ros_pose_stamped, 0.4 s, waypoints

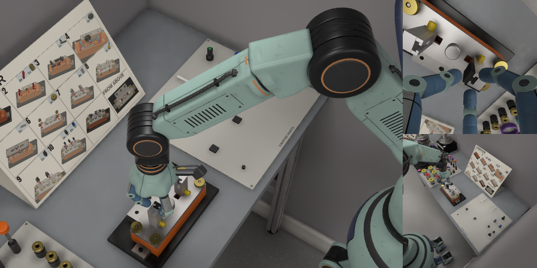R 435 289 128, 0 0 -100, -8 100 0, 25, tips 0 -20 146, 19 11 146, -17 10 146. Base. Camera 47 704 1153, 32 -49 -81, -83 -56 0
pose: {position: {x: 0.4348, y: 0.2888, z: 0.1280}, orientation: {x: -0.039, y: 0.999, z: 0.002, w: 0.000}}
gripper: {position: 0.0250}
thumb: {thumb_x: 0.0000, thumb_y: -0.0198, thumb_z: 0.1459}
index: {index_x: 0.0190, index_y: 0.0107, index_z: 0.1462}
middle: {middle_x: -0.0171, middle_y: 0.0102, middle_z: 0.1462}
base: {forward: 0.0000, left: 0.0000, turn_left: 0.000}

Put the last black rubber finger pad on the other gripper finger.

pose: {position: {x: 0.4348, y: 0.2888, z: 0.1360}, orientation: {x: -0.039, y: 0.999, z: 0.002, w: 0.000}}
gripper: {position: 0.0319}
thumb: {thumb_x: 0.0000, thumb_y: -0.0249, thumb_z: 0.1460}
index: {index_x: 0.0209, index_y: 0.0121, index_z: 0.1462}
middle: {middle_x: -0.0216, middle_y: 0.0125, middle_z: 0.1462}
